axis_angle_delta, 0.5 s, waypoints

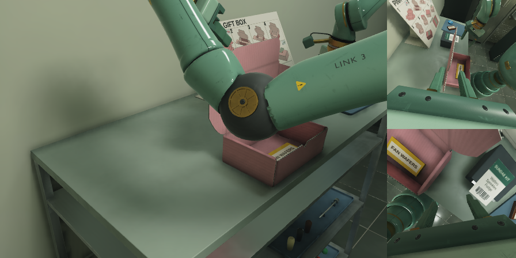R 429 -136 949, 12 5 -99, 80 -59 7, 70. L 528 200 1132, -2 -76 -65, -100 0 3, 33. Base. Camera 42 743 1290, 64 -62 -45, -70 -72 1

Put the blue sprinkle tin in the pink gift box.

right position: 3.7 -12.9 -0.3; rotation: 0.13 -0.16 -0.98 22.3; gripper: 7.3
left position: 0.0 0.0 0.0
base: 0.0 0.0 0.0
